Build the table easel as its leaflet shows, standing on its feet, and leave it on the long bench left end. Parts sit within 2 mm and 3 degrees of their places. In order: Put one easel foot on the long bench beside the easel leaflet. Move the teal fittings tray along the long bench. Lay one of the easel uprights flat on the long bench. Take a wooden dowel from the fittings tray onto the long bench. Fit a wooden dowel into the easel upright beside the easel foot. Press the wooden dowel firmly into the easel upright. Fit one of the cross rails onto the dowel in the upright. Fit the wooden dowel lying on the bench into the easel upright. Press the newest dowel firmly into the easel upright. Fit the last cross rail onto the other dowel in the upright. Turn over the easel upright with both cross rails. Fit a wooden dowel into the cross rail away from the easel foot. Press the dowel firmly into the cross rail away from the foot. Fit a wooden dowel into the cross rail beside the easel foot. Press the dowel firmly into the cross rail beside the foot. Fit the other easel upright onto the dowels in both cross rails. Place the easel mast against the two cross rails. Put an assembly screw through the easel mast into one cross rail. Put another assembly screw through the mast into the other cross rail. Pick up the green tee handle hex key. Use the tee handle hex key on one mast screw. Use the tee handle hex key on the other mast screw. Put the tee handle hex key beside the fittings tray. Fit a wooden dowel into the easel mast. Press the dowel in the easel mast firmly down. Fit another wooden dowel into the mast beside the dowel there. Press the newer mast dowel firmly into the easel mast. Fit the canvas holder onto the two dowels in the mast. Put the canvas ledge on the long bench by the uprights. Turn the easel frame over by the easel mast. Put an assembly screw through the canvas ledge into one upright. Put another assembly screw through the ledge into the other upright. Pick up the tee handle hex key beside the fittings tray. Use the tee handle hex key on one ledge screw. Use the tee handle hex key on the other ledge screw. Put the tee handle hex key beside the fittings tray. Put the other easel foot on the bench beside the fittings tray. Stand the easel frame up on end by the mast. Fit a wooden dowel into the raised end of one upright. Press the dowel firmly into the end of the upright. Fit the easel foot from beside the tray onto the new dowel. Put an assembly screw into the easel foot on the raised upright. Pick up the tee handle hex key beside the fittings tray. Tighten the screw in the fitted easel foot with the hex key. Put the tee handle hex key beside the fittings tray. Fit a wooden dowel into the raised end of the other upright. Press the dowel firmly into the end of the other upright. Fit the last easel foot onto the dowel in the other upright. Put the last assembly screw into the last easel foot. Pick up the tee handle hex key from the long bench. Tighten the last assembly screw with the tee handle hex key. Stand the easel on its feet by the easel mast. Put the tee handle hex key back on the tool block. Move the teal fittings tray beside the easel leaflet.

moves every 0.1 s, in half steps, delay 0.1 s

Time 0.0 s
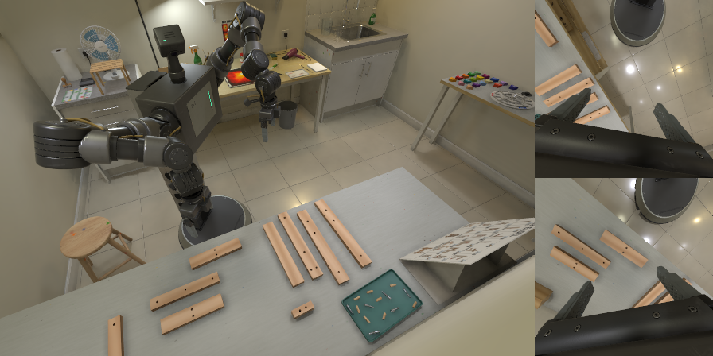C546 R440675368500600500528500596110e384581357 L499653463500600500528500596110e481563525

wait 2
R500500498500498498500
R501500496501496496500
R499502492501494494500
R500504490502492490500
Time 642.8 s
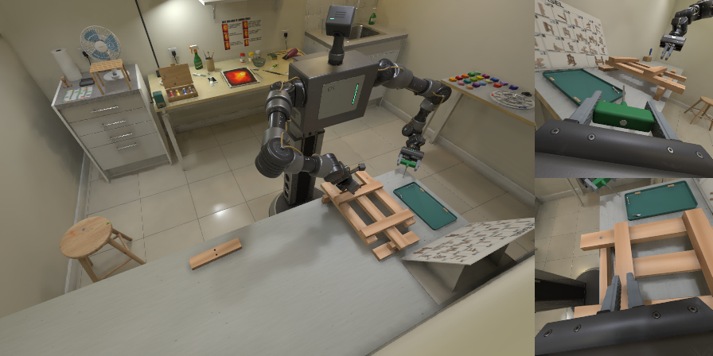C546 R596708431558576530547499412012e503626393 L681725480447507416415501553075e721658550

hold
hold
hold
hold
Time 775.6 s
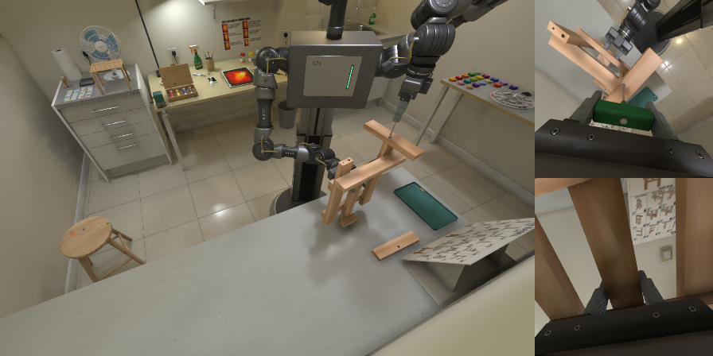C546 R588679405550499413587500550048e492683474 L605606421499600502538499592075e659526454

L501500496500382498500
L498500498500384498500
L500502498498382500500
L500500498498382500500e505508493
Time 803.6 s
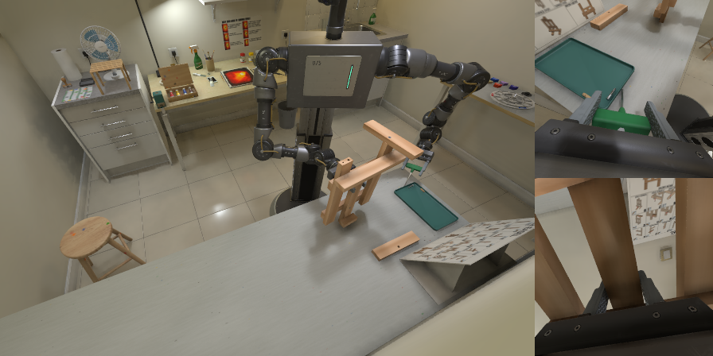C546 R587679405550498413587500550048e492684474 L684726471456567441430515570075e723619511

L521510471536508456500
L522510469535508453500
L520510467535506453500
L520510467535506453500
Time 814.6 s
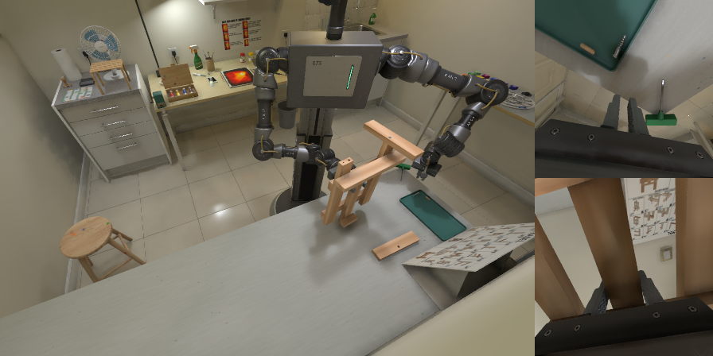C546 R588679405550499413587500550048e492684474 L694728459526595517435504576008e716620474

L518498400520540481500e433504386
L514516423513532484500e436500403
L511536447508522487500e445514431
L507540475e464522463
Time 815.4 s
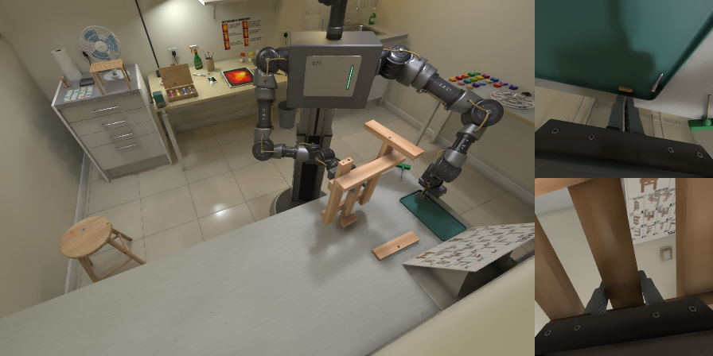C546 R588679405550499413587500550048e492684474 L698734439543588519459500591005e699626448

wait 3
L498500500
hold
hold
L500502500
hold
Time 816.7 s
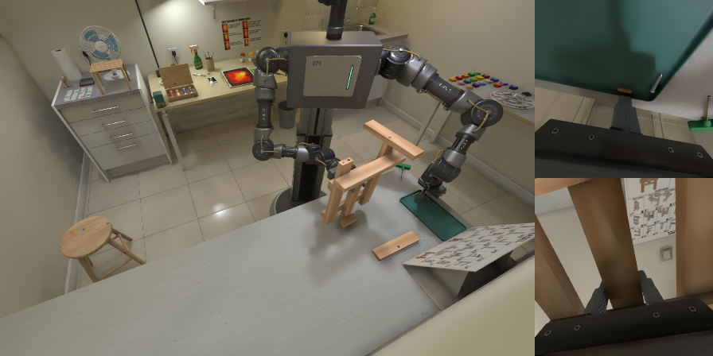C546 R588679405550499413587500550048e492684474 L698735439543588519459500591000e699627448

L500518500
L500514500
L500508500
L500504498
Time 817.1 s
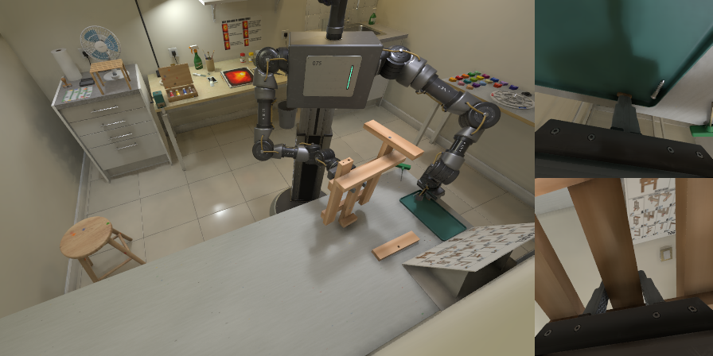C546 R588679405550499413587500550048e492684474 L698738439543588519459500591000e698629448

L498506498
L497506495
L493508495
L493508495
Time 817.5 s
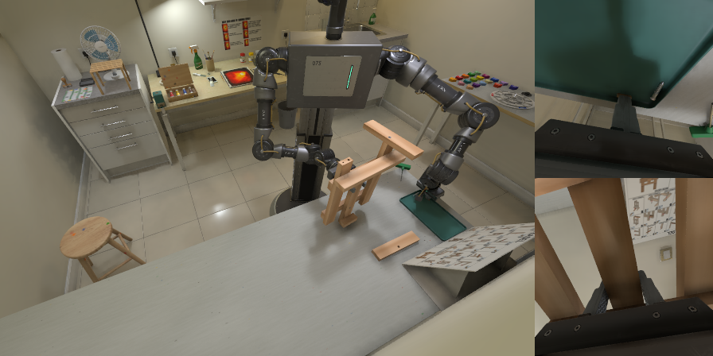C546 R588679405550499413587500550048e492684474 L697738439543588519459500591000e697629447

L491508496
L491508496
L491508496
L491508496
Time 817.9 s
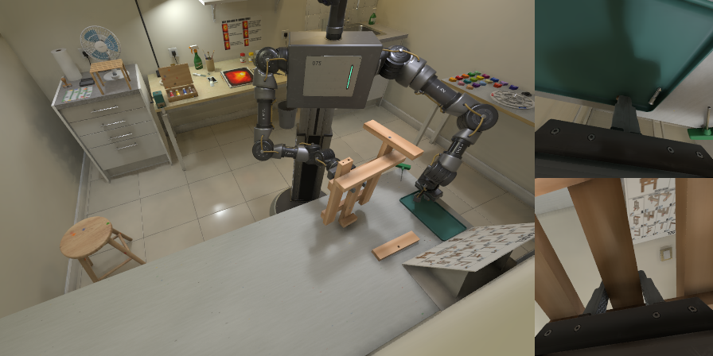C546 R588679405550499413587500550048e492684474 L695739438543588519459500591000e696630446

L492506497
L494506497
L496504499
hold
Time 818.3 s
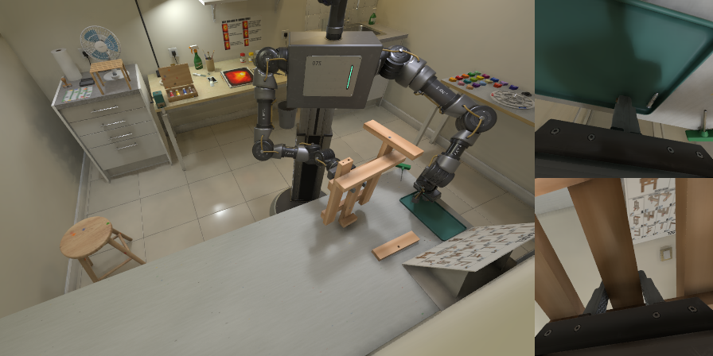C546 R588679405550499413587500550048e492684474 L693739437543588519459500591000e694631445

L500500500
L500494498
L500482498
L498468498
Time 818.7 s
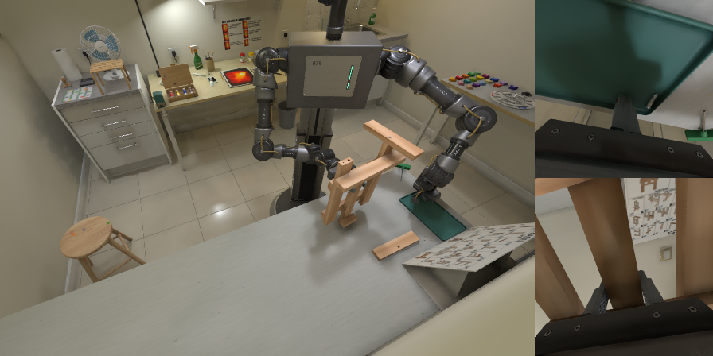C546 R588679405550499413587500550048e492684474 L693739437543588519459500591000e694630445

L498464500
L500468500
L500476500
hold
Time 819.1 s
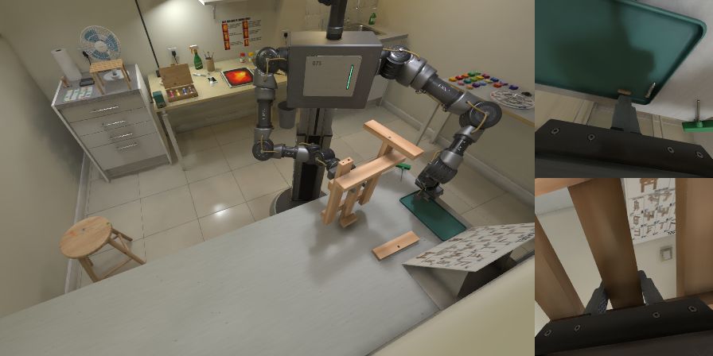C546 R588679405550499413587500550048e492684474 L693732437543588519459500591000e697626446

hold
hold
L502500500500490500514
L504498501498476500500
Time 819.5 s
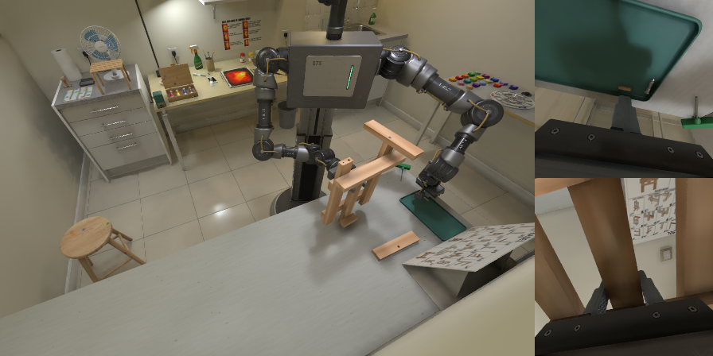C546 R588679405550499413587500550048e492684474 L693731437543588520459500591000e697626446

L504496501496454501500e501488496
L504496501496436501500
L506494499495424503500
L506494501495418503500e514492513
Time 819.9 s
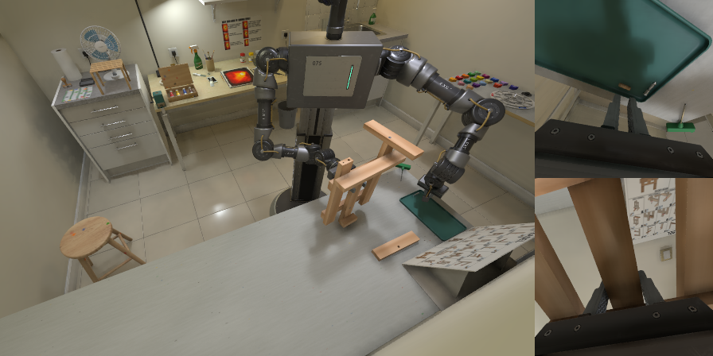C546 R588679405550499413587500550048e492684474 L694730437534589530431502572014e698624446

L504492501493416503500
L502492498494418501500
L502492498494416501500
L503494496495418503500
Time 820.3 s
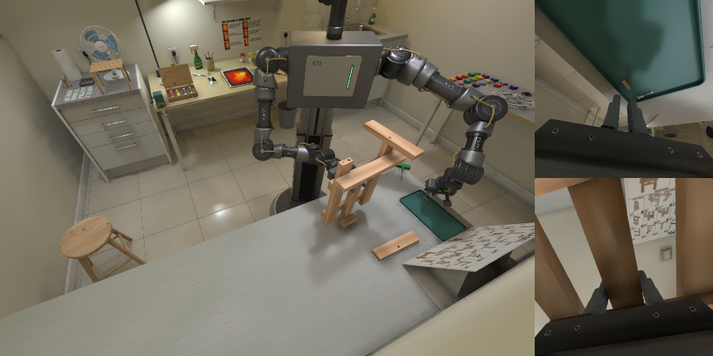C546 R588679405550499413587500550048e492684474 L695729437512591540403503523014e702623450

L503496494493422503500
L503502494495430503500
L503518496496446501500
L502536498498464502500
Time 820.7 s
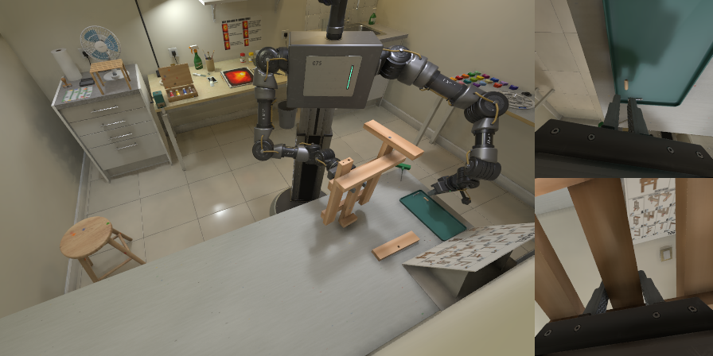C546 R588679405550499413587500550048e492684474 L695728437490592537404501471014e706624456

L500540498498482500500
L500532498
L500518500
L500508500500500500500
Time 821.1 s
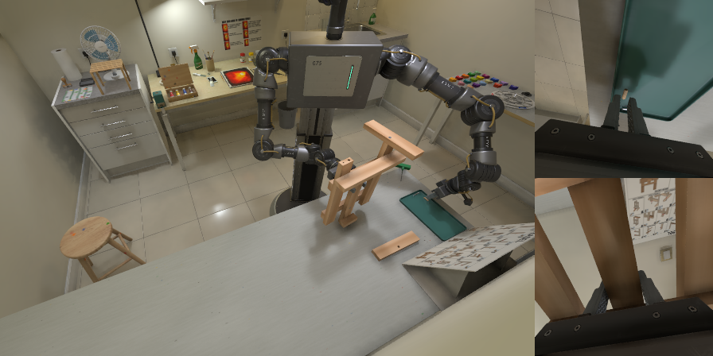C546 R588679405550499413587500550048e492684474 L695735436485593535408501460014e704628456

hold
hold
hold
L500504500
L498510498
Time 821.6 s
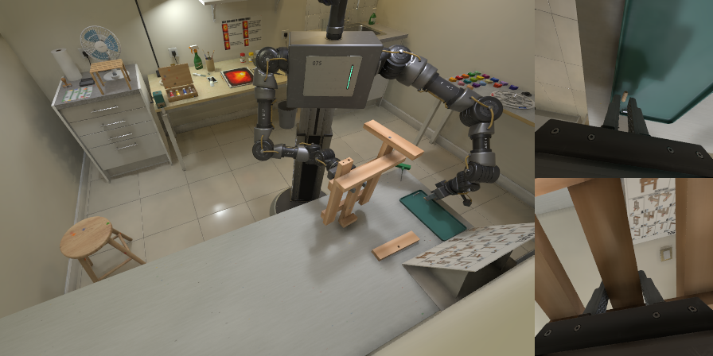C546 R588679405550499413587500550048e492684474 L695736437485593535408500460014e704628456

L498516498
L500516498
L500514500
L500510500
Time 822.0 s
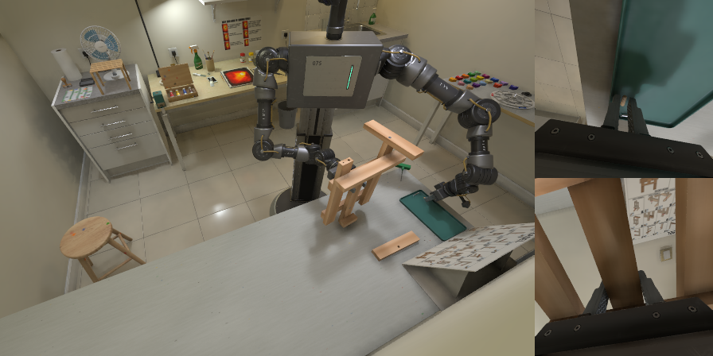C546 R588679405550499413587500550048e492684474 L695739436485593535408500460014e703630455

hold
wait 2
L500502500500500500486
hold
hold
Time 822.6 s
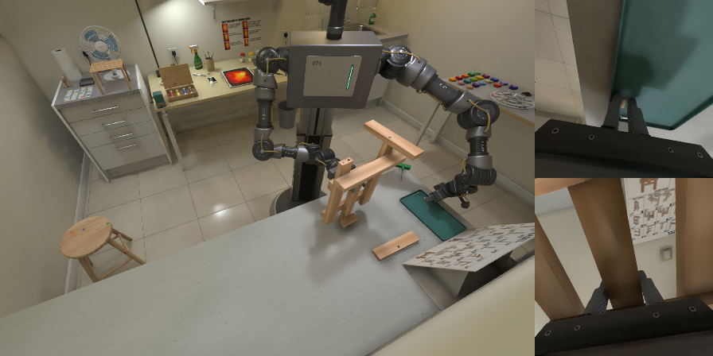C546 R588679405550499413587500550048e492684474 L695740436485593535408500460014e702631454

L500500500
hold
hold
L500494498
L498482498
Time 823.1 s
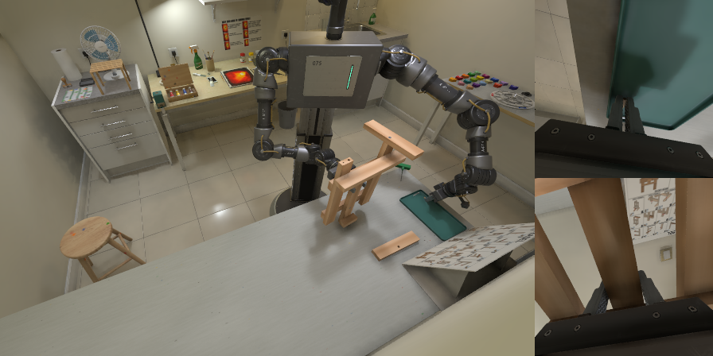C546 R588679405550499413587500550048e492684474 L695740437485593535408500460006e702631455

L499462496498500502500
L497438491493504503500
L497414481484510507500
L493396470476520510500
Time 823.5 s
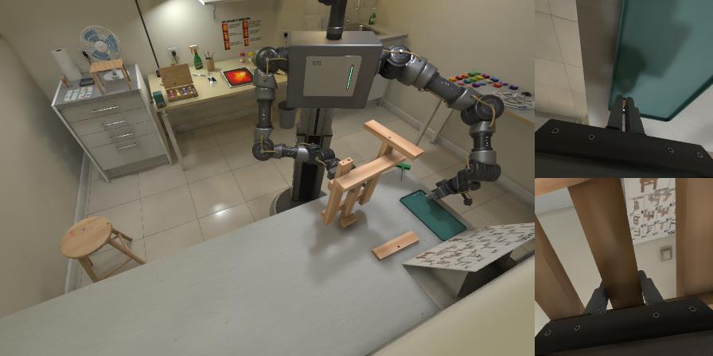C546 R588679405550499413587500550048e492684474 L695733436485593533408499461006e706626457

L495384462467526514500
L496378457463528516500
L496378457461528515500
L496378457461530515500
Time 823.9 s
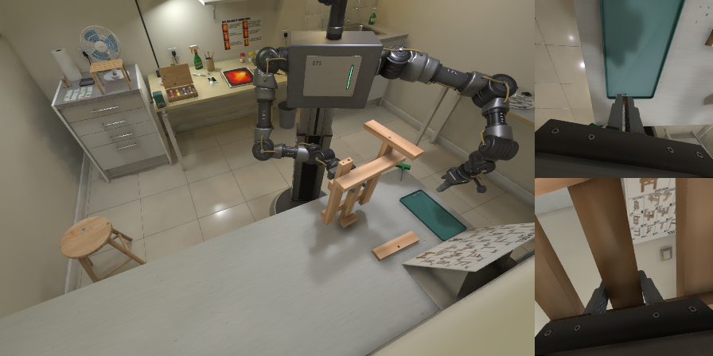C546 R588679405550498413587500550048e492684474 L694707428480597512403483480006e718609473

L494376456461530515500
L492378454460530517500
L490376452460530517500
L492376452460530517500
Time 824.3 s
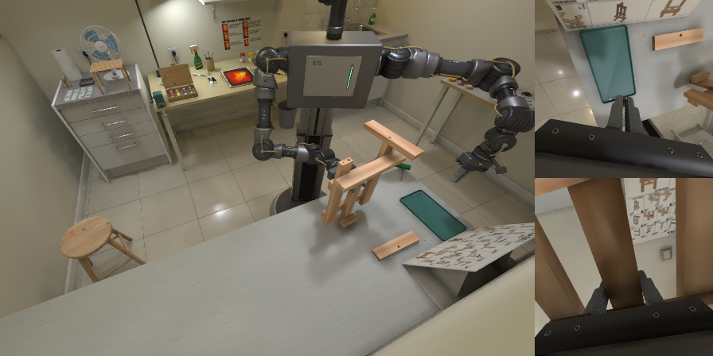C546 R588679405550498413587500550048e492684474 L693683419471595490404472507006e722602485

L492372454461530515500
L492372456461530515500
L492372454461530515500
L492372452460530517500
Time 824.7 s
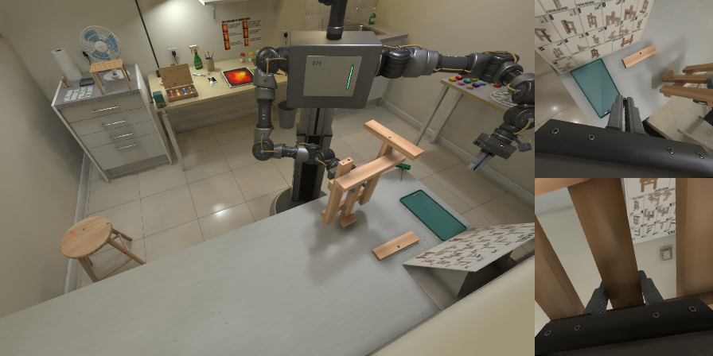C546 R588679405550498413587500550048e492684474 L691661412460588474410468531006e723599490

L492372452460530517500
L492374456461530515500
L487380461461530515500
L476392465465526514500
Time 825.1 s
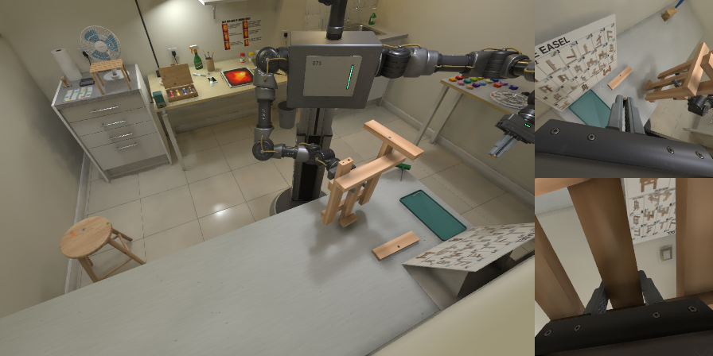C546 R588679405550498413587500550048e492684474 L690632402443572461425473560006e723596488

L454414472469522513500e496490489
L426442481476518510500e500494502
L402468491482514507500e500498512
L385488496487510506500
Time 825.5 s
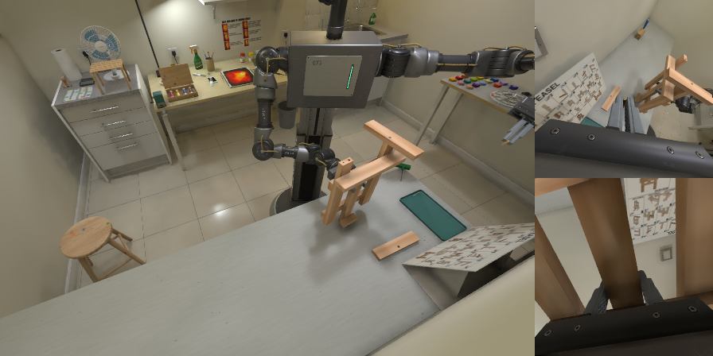C546 R588679405550498413587500550048e492683474 L679616397432559457436481575006e722595487

L374502498489508506500
L370510497491508506500
L368510499491508505500
L368510499491506505500
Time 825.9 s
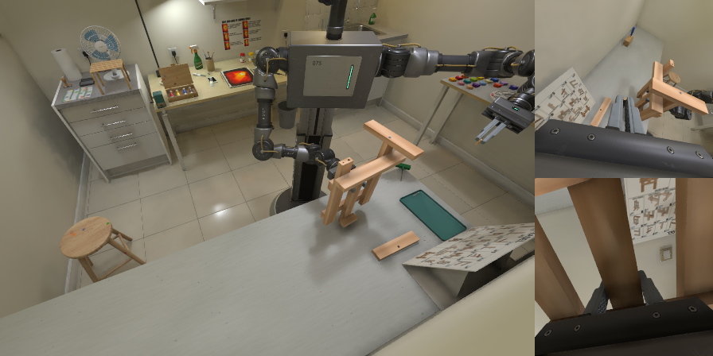C546 R588679405550498413587500550048e492684474 L658616397428555457441485579006e722595486

L368510501491506505500
L369508503491506506500
L369506503491508506500
L371508503491506505500
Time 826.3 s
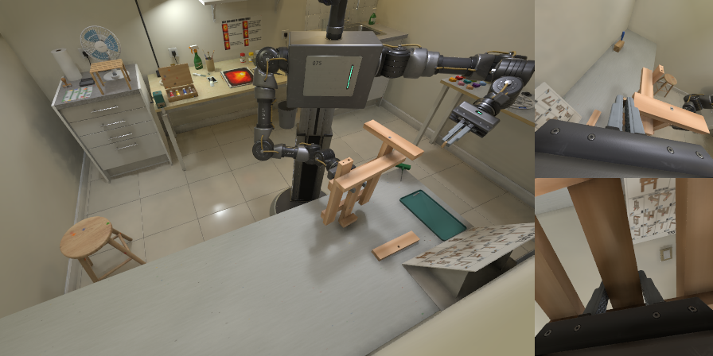C546 R588679405550498413587500550048e492684474 L629618397424550457446489583006e718597473

L372510502491506505500e464504416
L372510502491506505500e451504410
L372506502491508505500e446506405
L367508503491508505500e432508401
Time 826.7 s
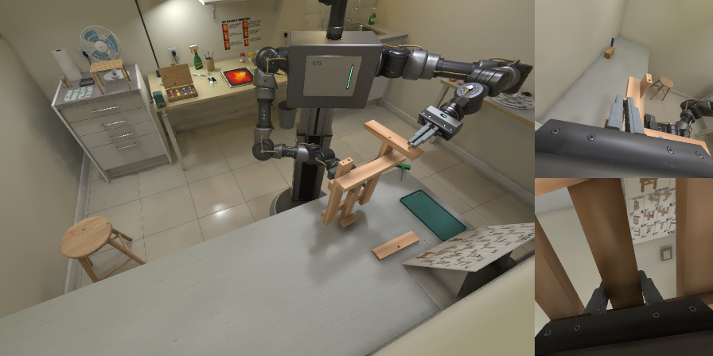C546 R588679405550498413587500550048e492684474 L607619397422545458449492586006e712597461

L368508501489506504500
L370510501489506504500
L382512501491506505500
L404516501493504503500
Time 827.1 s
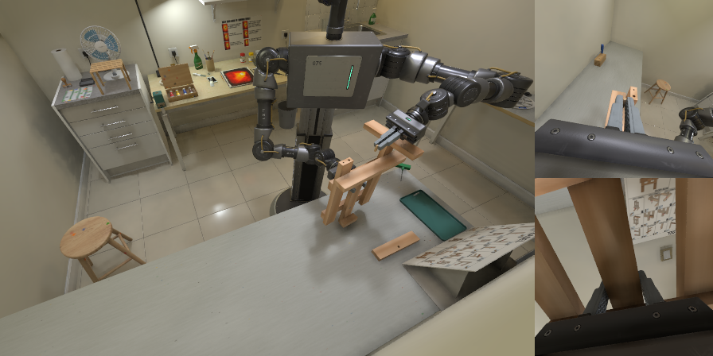C546 R588679405550499413587500550048e492684474 L580620398418540459454497589006e697599441

L433522500496504501500
L461532501498502502500
L482534499
L494528499
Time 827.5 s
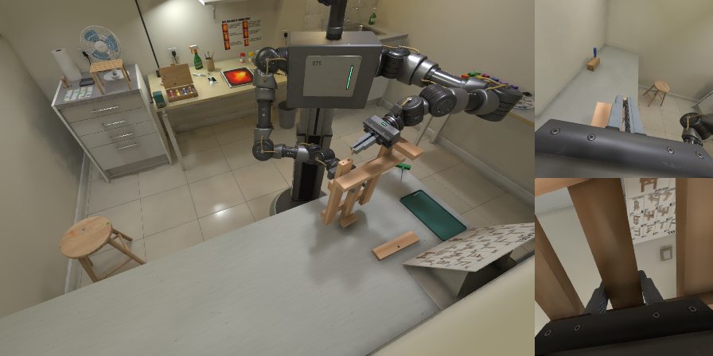C546 R588679405550498413587500550048e492684474 L565626398417538460457500590006e685606431

L498516498
L500508500
hold
hold
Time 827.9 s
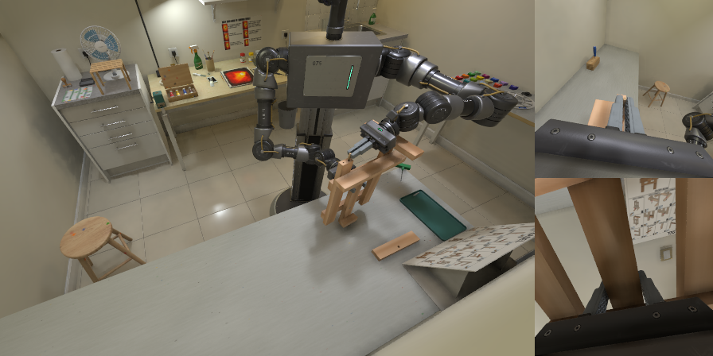C546 R588679405550498413587500550048e492684474 L564629398416538460457500590006e685608431

hold
L502504498
L502508498
L502510500
L502510500
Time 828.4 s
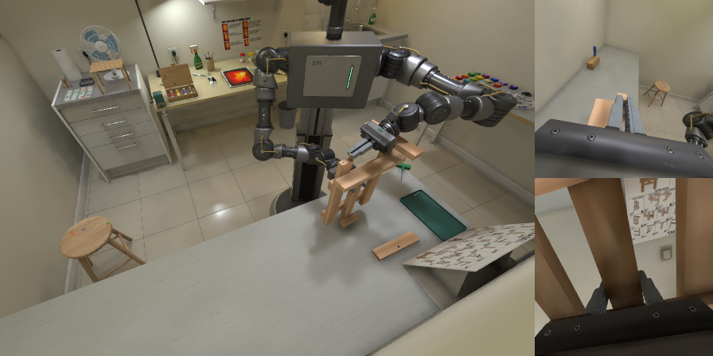C546 R588679405550498413587500550048e492684474 L565630398417538460457500590006e685608431

L500512500
L500514500e500504502
L500516498e504502501
L502518498
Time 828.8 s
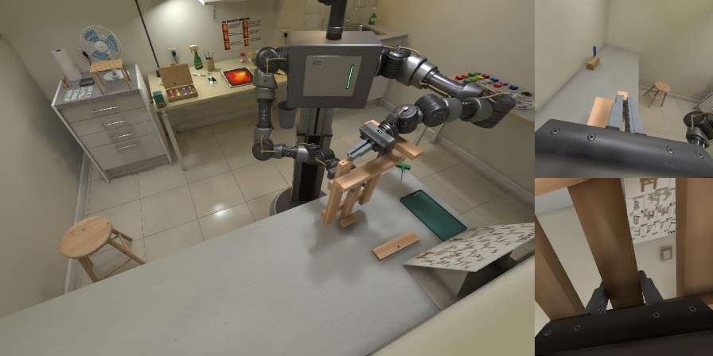C546 R588679405550498413587500550048e492684474 L565631398416537460456500590006e686610431

hold
hold
L502508498
L502504498
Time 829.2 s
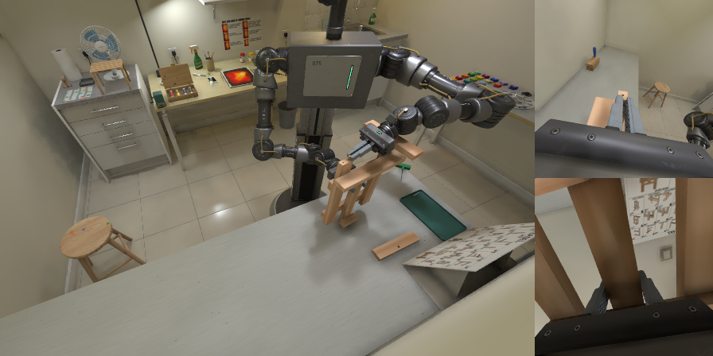C546 R588679405550498413587500550048e492684474 L565631398416536460457500590006e686610432

L502502498
hold
hold
L500502500500500498514
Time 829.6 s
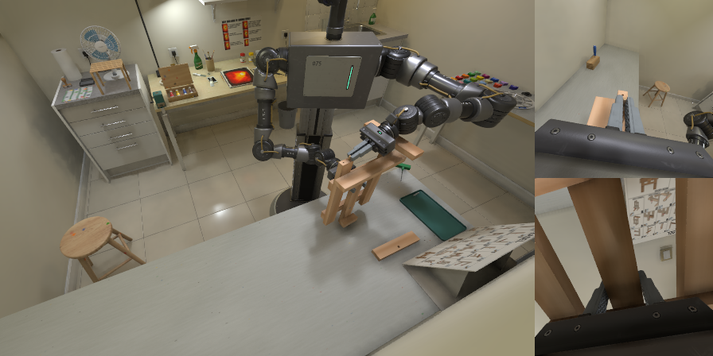C546 R588679405550499413587500550048e492684474 L565631398416537460457500590006e686609431

L500502498500500498508
hold
hold
hold
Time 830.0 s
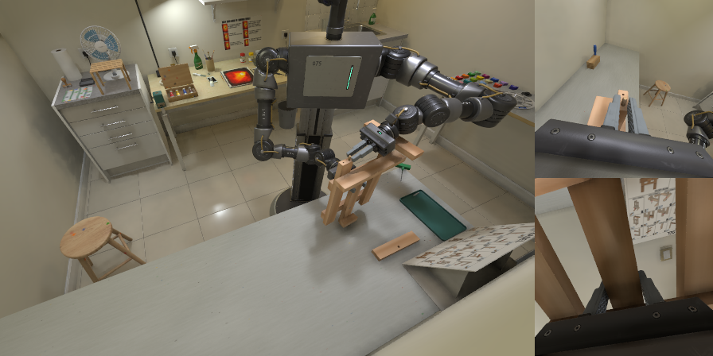C546 R588679405550499413587500550048e492684474 L565631398417538460457500590014e686609431

L500494500
L500486500
L501478496497500504500
L499476492497500506500
L499486484494500511500
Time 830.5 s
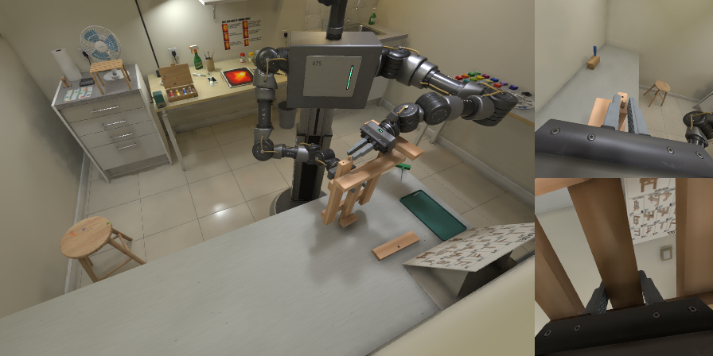C546 R588679405550498413587500550048e492684474 L565628397416536459456500590014e686608431

L496498479493500515500
L497514485496500511500
L499522492497500506500
L501532496
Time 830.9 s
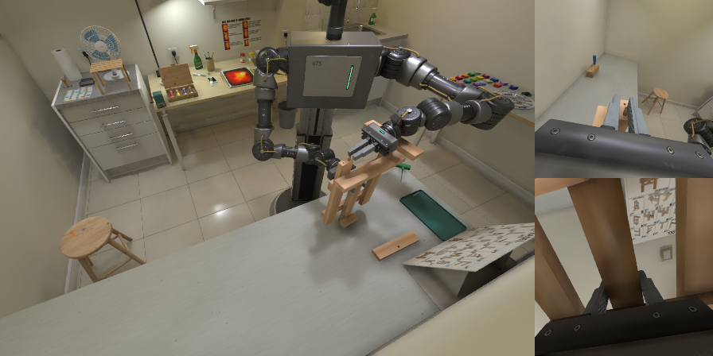C546 R587679405550499413587499550048e492684474 L564627395413528459457500590014e687614433

L501538496
L503538496
L503536496
hold
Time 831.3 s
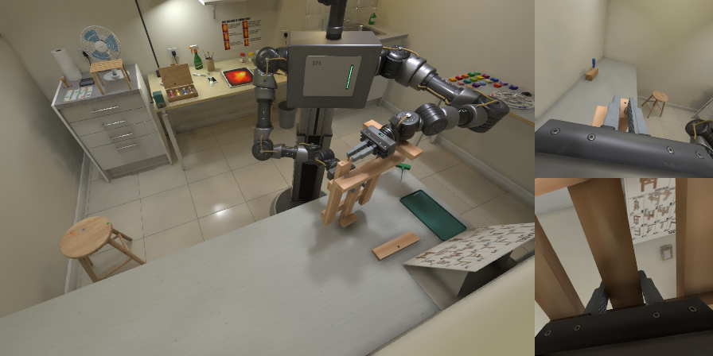C546 R587679405550498413587499550048e492684474 L564629395413525458457500590014e687617434

L503528494
L503514494
L503498494
L503488496
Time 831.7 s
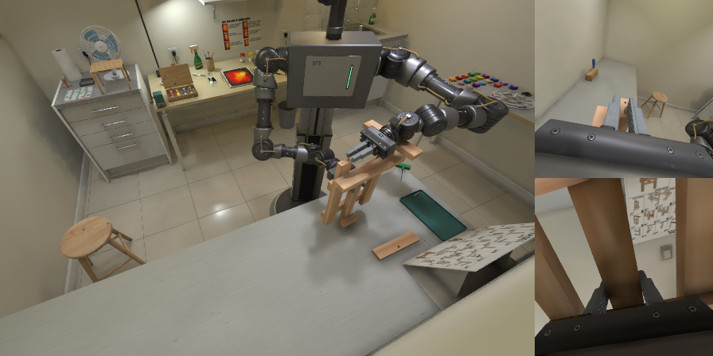C546 R587679405550498413587499550048e492684474 L564629395413525458457500590014e687617434

L501480496
L498484500
L498492500
hold
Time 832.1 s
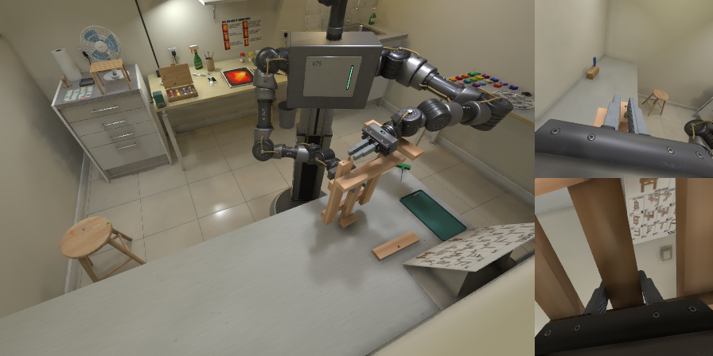C546 R588679405550498413587500550048e492684474 L564626394413528458457500590014e687613433

hold
hold
hold
hold
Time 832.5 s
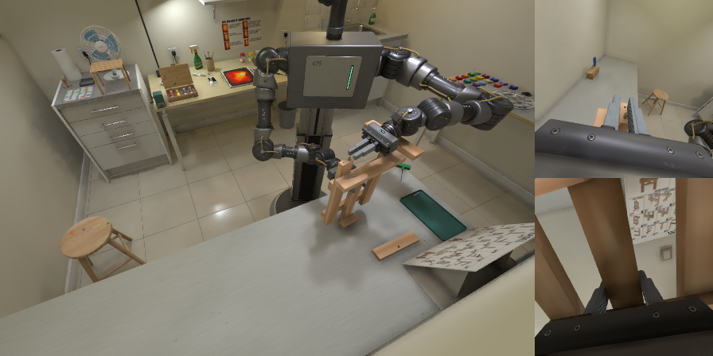C546 R588679405550499413587500550048e492684474 L564626394414528458457500590014e687613432

hold
L503498496500500500540
L512478490503500496540
L526460478506500491540
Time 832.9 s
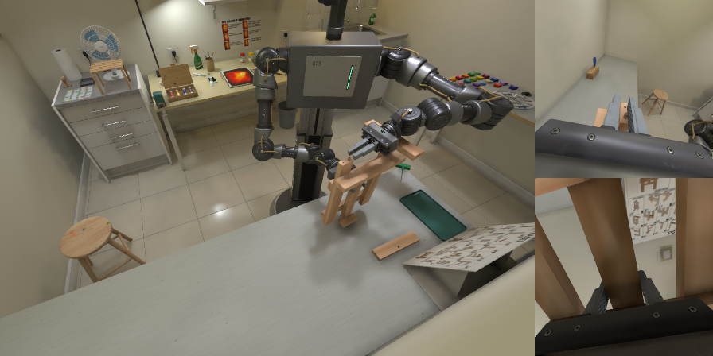C546 R588679405550499413587500550048e492684474 L565626394414528459457500590025e687611432

L557468453509500481537
L585496432513500470500e526426515
L602512417517502464500
L605514413517502462500
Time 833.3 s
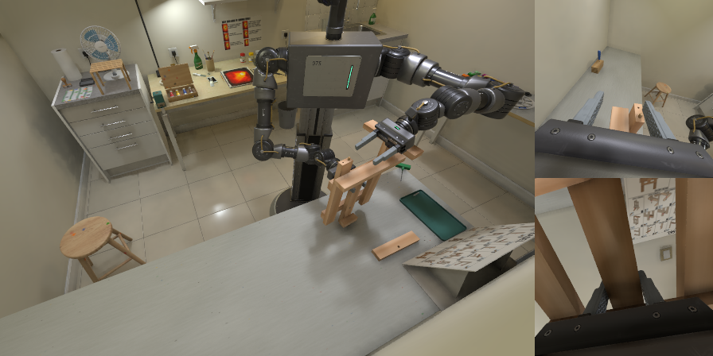C546 R588679405550498413587500550048e492684474 L574621386418541460457500590070e690601434

L603514415517502462500
L602514417517500462500
L597524426517500462500
L590540437515500464500
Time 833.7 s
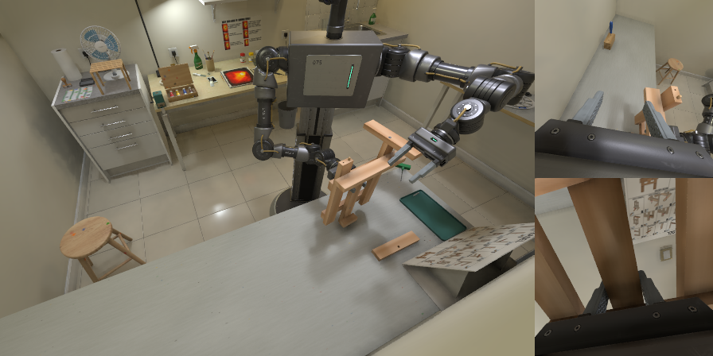C546 R588679405550498413587500550048e492683474 L598624368432566469458500591070e687587433

L576566463513500470500
L562592485511500473500
L550616507509500475500
L540630517508502479500
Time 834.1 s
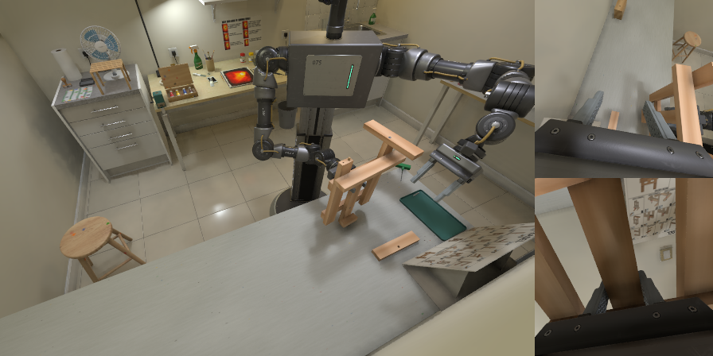C546 R588679405550498413587500550048e492683474 L611636362445580475458500591070e684585430

L537634521507500481500e504542499
L539632521507500481500
L539628519507500481500
L540628517509500481500
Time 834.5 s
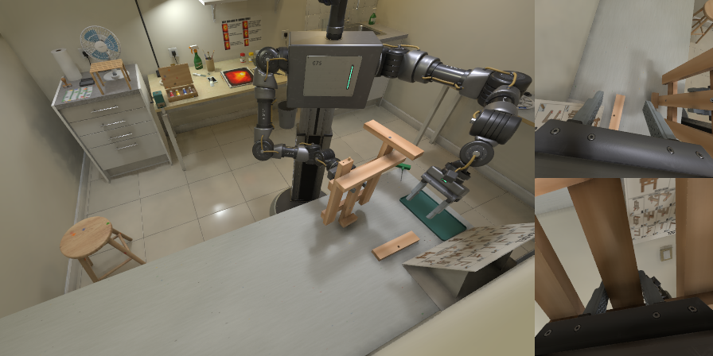C546 R588679405550499413587500550048e492684474 L620665366458588481459501591070e684596429

L537628519509500481500
L535628520507500481500
L535628520507500481500
L535628518507500481500
